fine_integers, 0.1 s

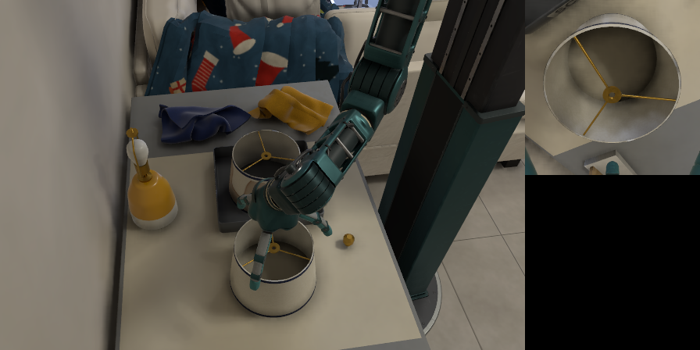R 384 186 139, 0 0 -100, -40 92 0, 148, tips 0 -107 137, 92 53 139, -93 53 138. Base. Camera 544 673 921, -18 -64 -75, -96 27 0
38362,18598,13880,-6398,30757,8,14780,0,-10678,13681,9223,5325,13876,-9255,5343,13850,0,0,0

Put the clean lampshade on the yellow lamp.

38316,18661,11516,-6402,30745,-27,14780,0,-10669,13646,9215,5320,13855,-9247,5288,13831,10,-1,1
